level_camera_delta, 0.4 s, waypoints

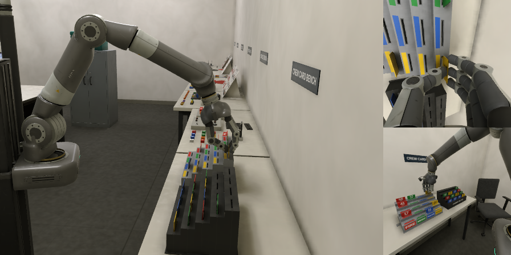R 146 392 1220, 39 92 -3, 92 -39 -8, 0, tips 0 -12 176, 30 9 178, 0 9 178, -30 9 178. Base. Camera 567, 1 26 97, 100 -2 0

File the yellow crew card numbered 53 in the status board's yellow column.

R499506501500500492501t500506497i500497499m500498500r500497499 B500500500
